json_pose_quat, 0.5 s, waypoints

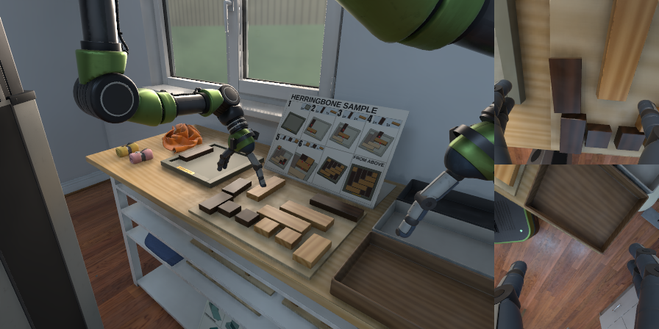R 659 -70 1008, 0 0 -100, 100 0 0, 126, tips 0 -75 146, 12 74 147, -12 74 147. L 311 404 846, -2 1 -100, 79 -61 -2, 126, tips 0 86 138, 12 -85 140, -12 -85 140. Base. Camera 384 -430 1269, -6 91 -42, 100 6 -1
{"right": {"position": [0.659, -0.070, 1.008], "rotation": [0.001, -0.707, -0.707, 0.002], "gripper": 0.126, "thumb": [0.000, -0.075, 0.146], "index": [0.012, 0.074, 0.147], "middle": [-0.012, 0.074, 0.147]}, "left": {"position": [0.311, 0.404, 0.846], "rotation": [0.007, -0.897, -0.442, 0.007], "gripper": 0.126, "thumb": [0.000, 0.086, 0.138], "index": [0.012, -0.085, 0.140], "middle": [-0.012, -0.085, 0.140]}, "base": [0.000, 0.000, 0.000]}

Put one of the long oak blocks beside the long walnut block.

{"right": {"position": [0.659, -0.069, 1.009]}, "left": {"position": [0.409, 0.271, 0.847], "rotation": [0.005, -0.897, -0.441, 0.003]}}
